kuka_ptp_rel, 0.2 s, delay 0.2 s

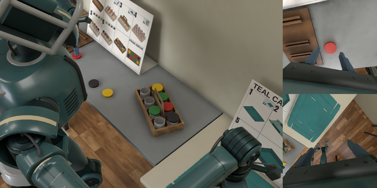R joints 95 55 -75 84 -89 109 -150, 500 -344 343, 0 0 -100, 0 -100 0, 110. L joints 33 116 -106 101 119 -22 -24, 61 608 48, -1 0 -100, 26 -97 -1, 63. Torso joints 438. Base. Camera 269 -727 1124, 6 68 -73, 100 -8 1

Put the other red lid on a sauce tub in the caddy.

L: PTP_REL {A1 1.66, A2 -1.59, A3 -2.19, A4 -1.29, A5 1.19, A6 1.15, A7 -1.37}
